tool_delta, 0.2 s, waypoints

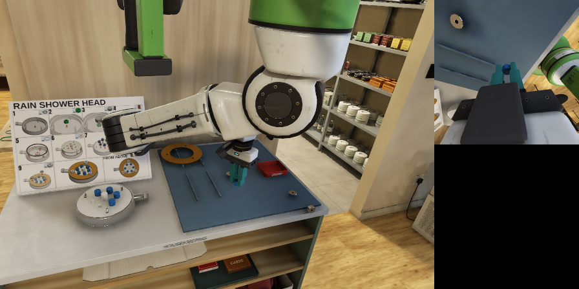R 102 523 751, 0 100 0, 81 0 -58, 18. Base. Camera 1463, 3 47 88, 100 -7 0

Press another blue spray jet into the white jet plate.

R459464499500499500491 B500500500
